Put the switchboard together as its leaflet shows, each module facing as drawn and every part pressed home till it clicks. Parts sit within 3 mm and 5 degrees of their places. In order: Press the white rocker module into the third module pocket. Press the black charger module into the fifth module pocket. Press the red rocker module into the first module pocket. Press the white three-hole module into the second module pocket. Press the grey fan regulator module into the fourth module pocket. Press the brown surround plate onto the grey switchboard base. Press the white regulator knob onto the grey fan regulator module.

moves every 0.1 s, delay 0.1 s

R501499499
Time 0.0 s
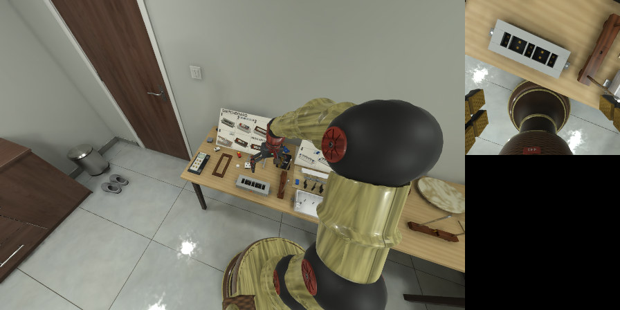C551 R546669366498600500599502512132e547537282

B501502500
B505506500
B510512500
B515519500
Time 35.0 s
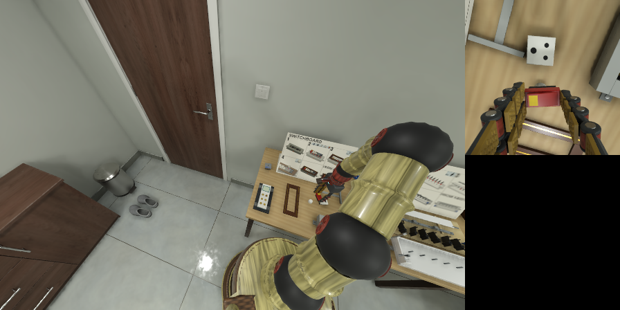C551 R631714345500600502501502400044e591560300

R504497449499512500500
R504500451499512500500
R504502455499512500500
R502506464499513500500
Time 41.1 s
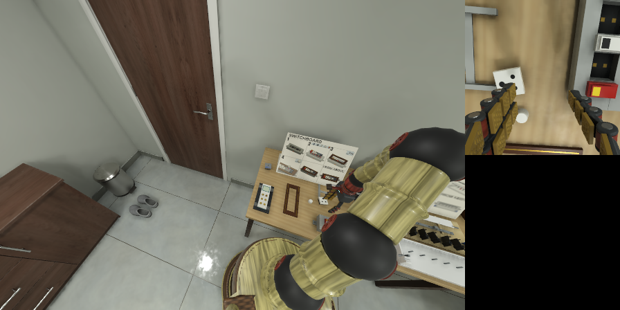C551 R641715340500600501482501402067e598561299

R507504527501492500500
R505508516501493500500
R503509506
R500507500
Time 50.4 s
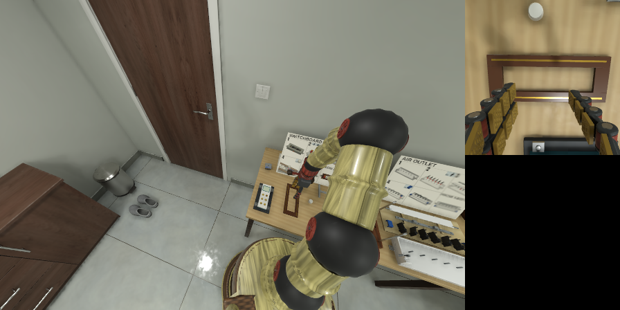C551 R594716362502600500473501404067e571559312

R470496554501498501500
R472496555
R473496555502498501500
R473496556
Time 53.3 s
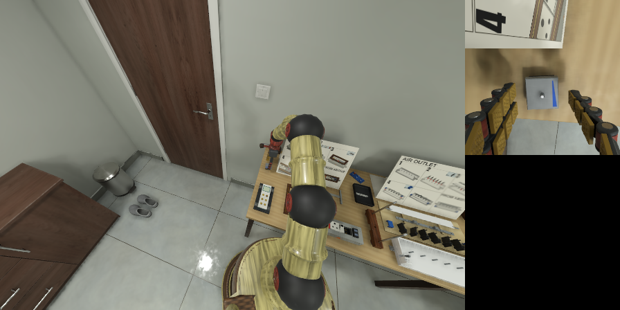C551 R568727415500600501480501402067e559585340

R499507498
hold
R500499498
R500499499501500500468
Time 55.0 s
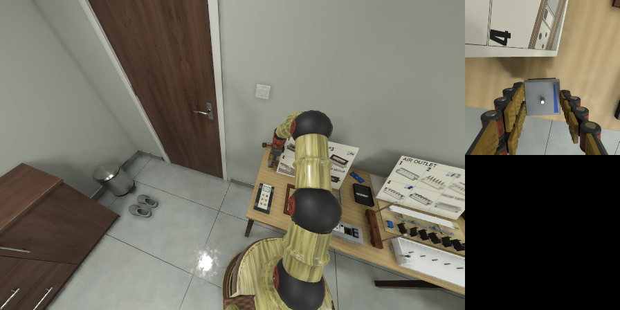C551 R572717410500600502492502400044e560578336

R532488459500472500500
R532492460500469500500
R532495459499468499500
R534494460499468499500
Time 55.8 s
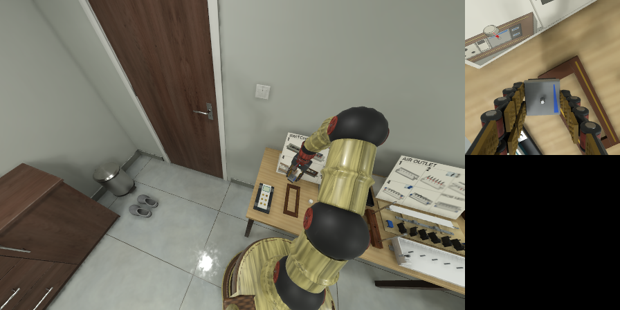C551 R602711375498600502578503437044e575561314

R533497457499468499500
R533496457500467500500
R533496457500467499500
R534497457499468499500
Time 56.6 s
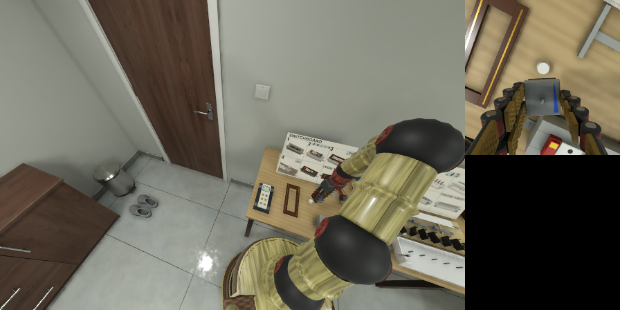C551 R631710340498600500596502528044e590556296

R532500458499468499500
R532500459499467499500
R533500458499467499500
R534501458499468499500
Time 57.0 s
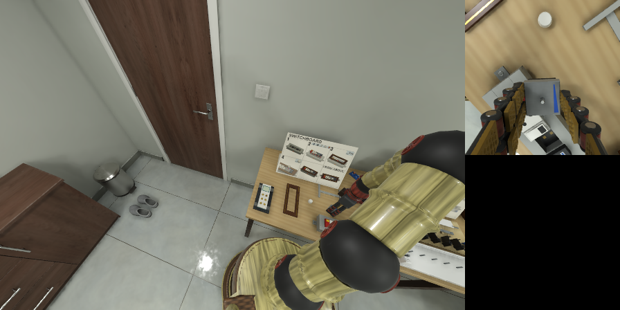C551 R644711323498600499572502569044e597556287

R531502460500470499500
R527504464500474499500
R521506472499479499500
R515509481499484499500
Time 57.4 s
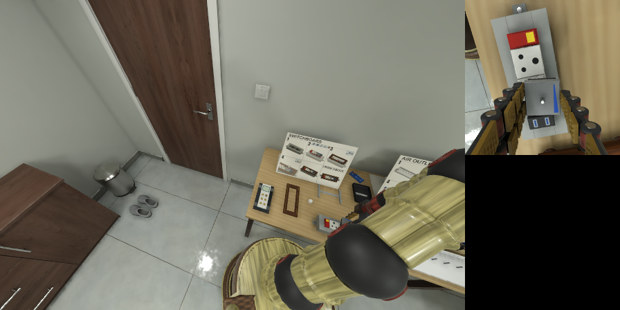C551 R655713310499600499544501590044e603557282

R508509490499491499500
R503509496
hold
R499500499
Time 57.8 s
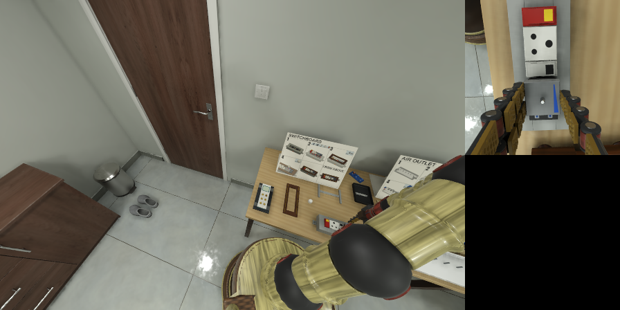C551 R658717306499600498533502594044e607560280

hold
hold
hold
R501499499
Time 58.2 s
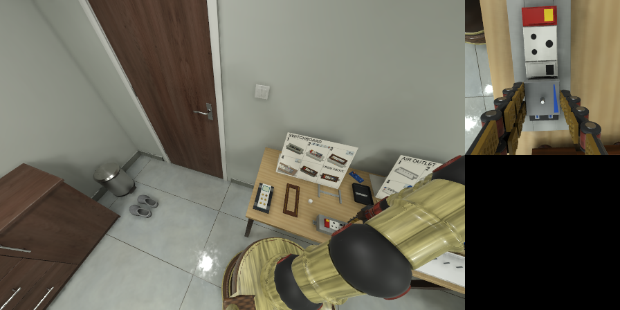C551 R658717306499600498533502594044e607560280

R502499498
R502501498
R500503499
R499504499
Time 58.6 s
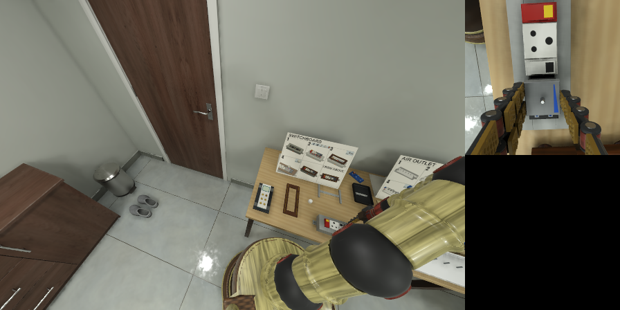C551 R659718306499600498533502594044e608561280

R499503499
R500503499
R500503499
R500503498
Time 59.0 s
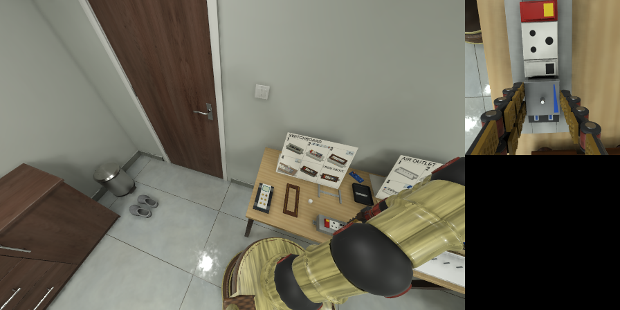C551 R659720306499600498533502594044e609562281

R499503498
R499504499
R499506498
R500507498
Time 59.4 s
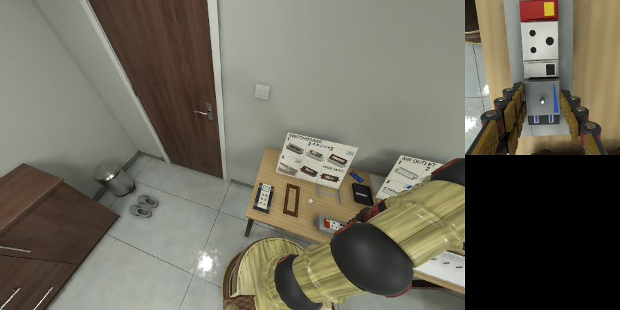C551 R659722306499600498533502594044e612564282

R500505498
R500503498
R500503498
R500504498
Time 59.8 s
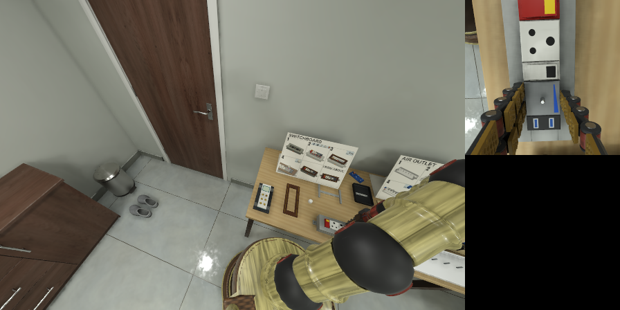C551 R659725306499600498533502594044e612565282

R500505498
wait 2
R500504498
R500502498
R500501498
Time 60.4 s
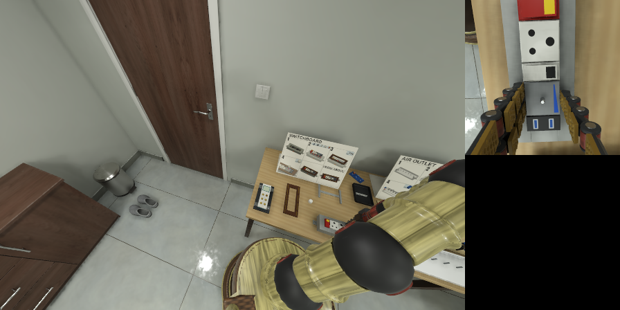C551 R660725306499600498533502594044e613566282

R500499498
hold
hold
hold
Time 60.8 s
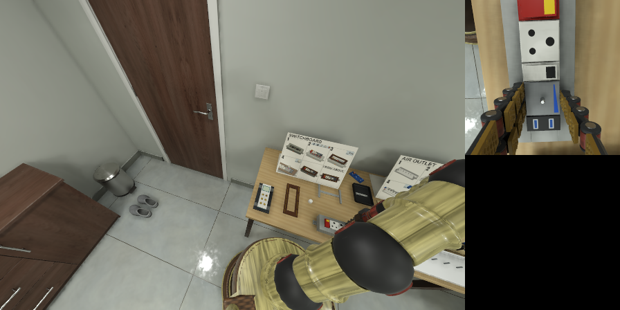C551 R659725306499600498533502594044e612565282

R499498499
hold
R500499499
hold
hold
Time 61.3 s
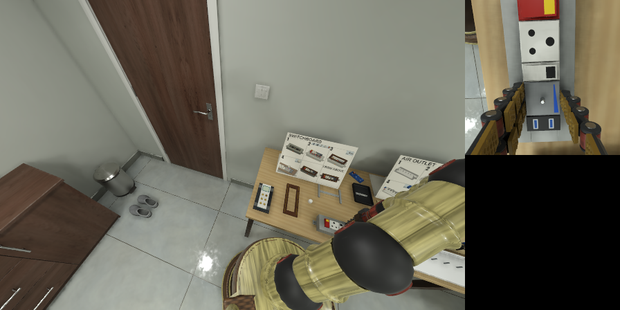C551 R659725306499600498533502594044e612565282

R499498499500500500500
hold
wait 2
R499498499500500500515
R499499500500500500507
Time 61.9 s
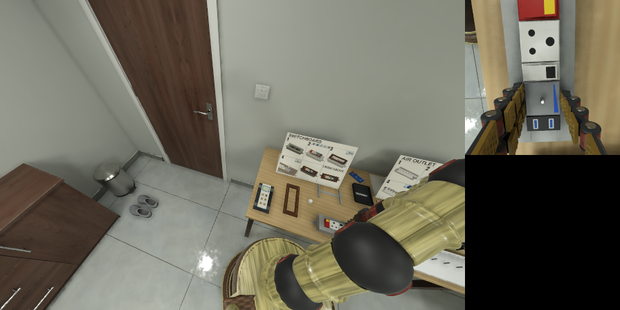C551 R658725306499600498533502594044e612565282

hold
hold
hold
hold
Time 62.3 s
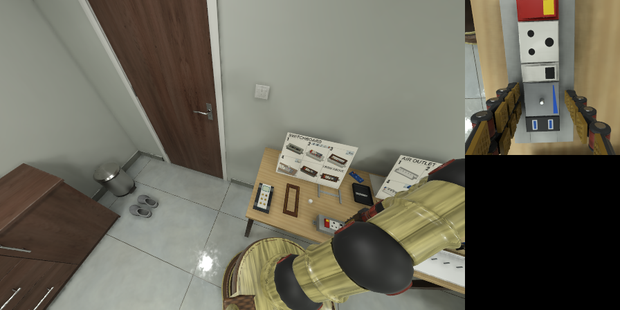C551 R658725306499600498533502594059e612566282

hold
hold
hold
hold
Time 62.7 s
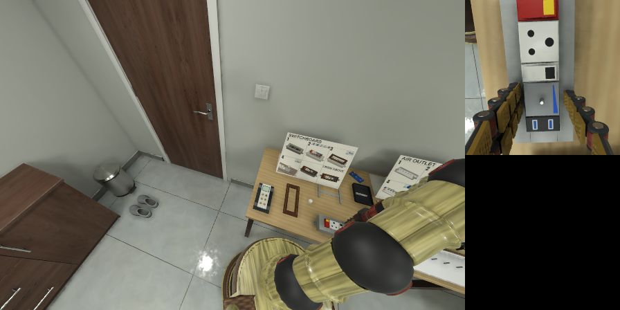C551 R658725306499600498533502594051e612566282

R499498499500501500505
hold
hold
hold
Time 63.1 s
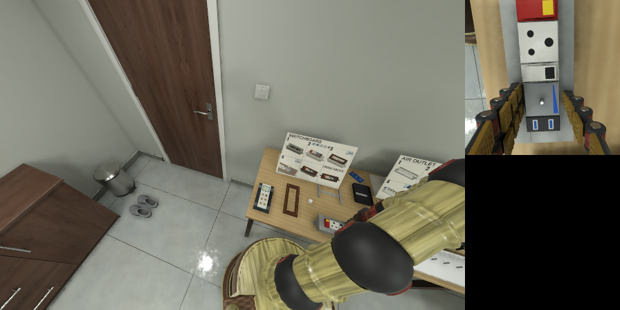C551 R658725306499600498534502594051e612566282

hold
hold
R499496499
R497488500
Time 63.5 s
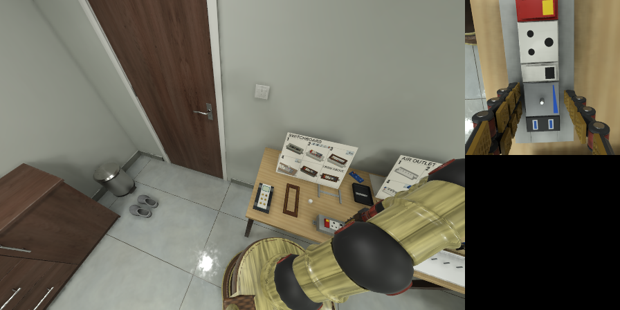C551 R658725306499600498534502594056e612566282

R491481505500502500540
R477482513500507500540
R465487521500513500540
R459494525500520500540
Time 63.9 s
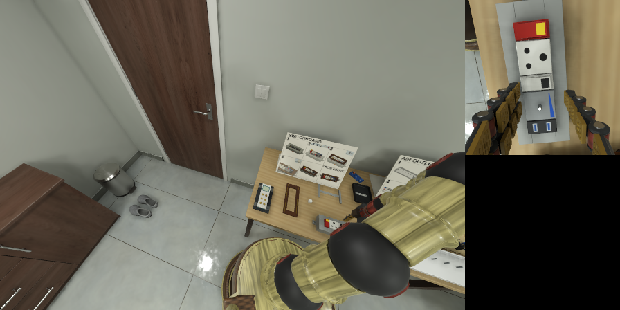C551 R652719310499600498541502591057e606561283

R460497526500525500540
R460499527501529500540
R460499527501532501534
R460500528501533501500
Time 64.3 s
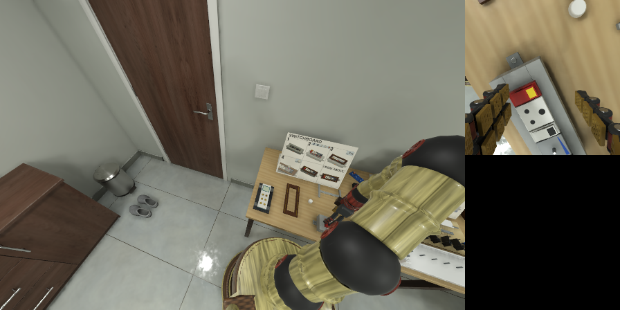C551 R634718323499600498576502565092e595557290

R460500528501533501500
R459500527501533500500
R459499526501532500500
R459500526501532501500
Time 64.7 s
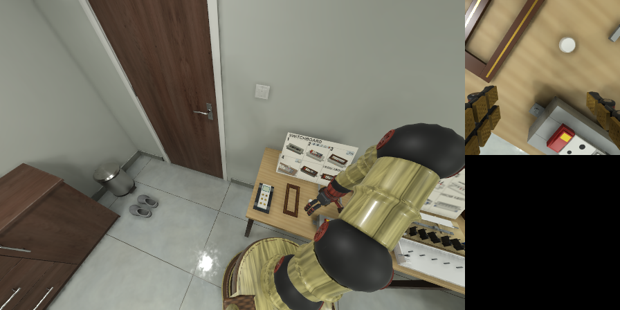C551 R619718333499600499596501528108e588557296

R460501526501532501500
R460503525501529501500
R464505523501525501500
R472507517501519501500
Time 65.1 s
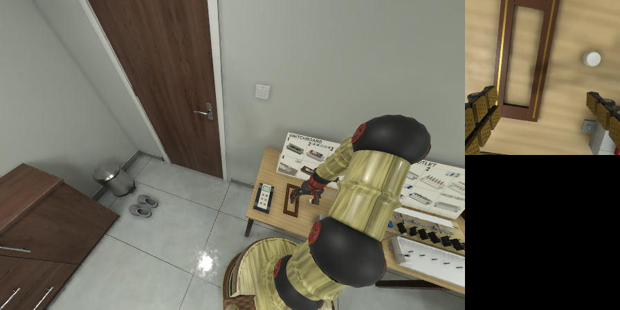C551 R601720345500600500598500479108e577558304

R482509511501513501500
R491510505501507501500
R498508501
R500503499
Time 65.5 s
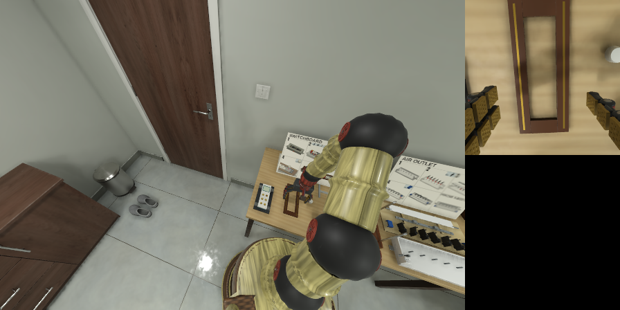C551 R596724348499600500594501467108e576560308

R500500499
hold
hold
R499508499
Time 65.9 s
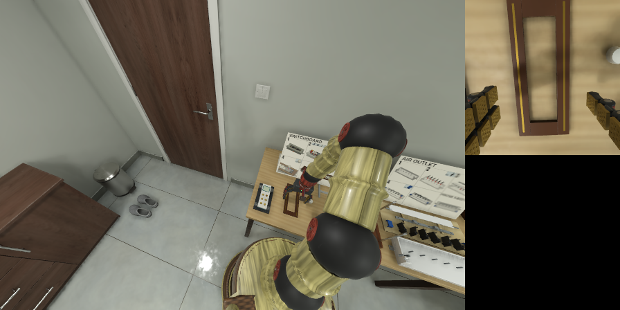C551 R596725348499600501594502467108e576561309

R499517499
R499521498
R500519500500500500474
R499515499
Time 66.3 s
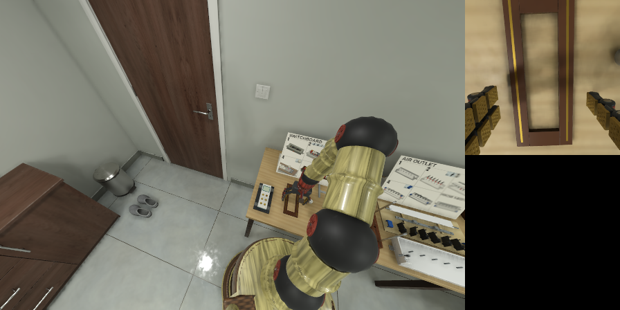C551 R596732348498600500594502467108e578566312

R499510498
R499504499
hold
R499499499
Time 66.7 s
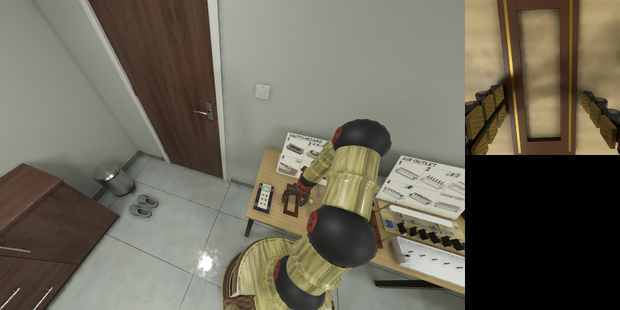C551 R596736348498600500594502467088e580570316

R499499499500500500486
hold
hold
hold
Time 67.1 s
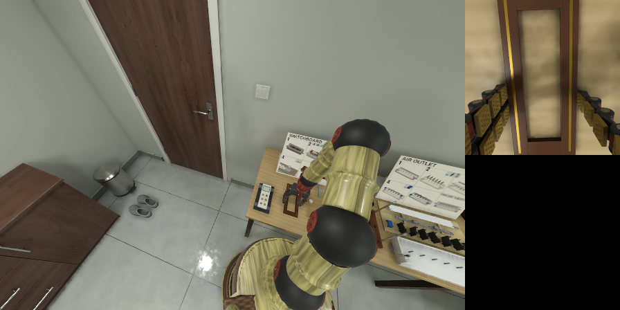C551 R596736348499600500594502467085e580570316

hold
hold
R500489498
R500478497500499500500
R505466496500494500500
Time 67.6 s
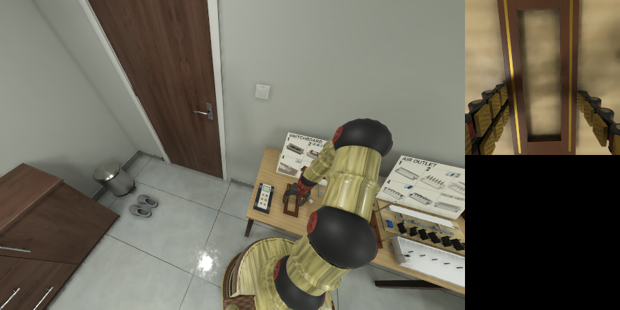C551 R596732347498600501595502468085e579566313

R511461491500488500500
R523465483500482500500
R533474474500477500500
R542483469500472500500
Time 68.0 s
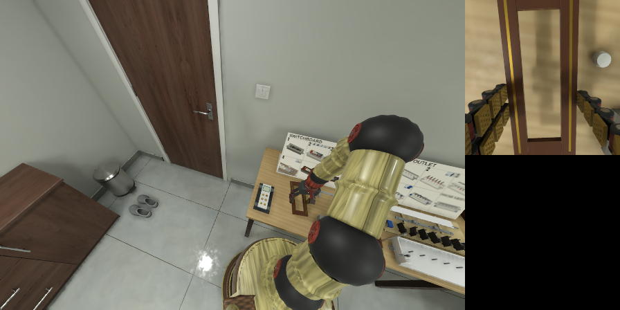C551 R604720343498600501599502488085e579558304

R546488468499469499500
R546491467499468499500
R545492468499467499500
R545493469499467499500
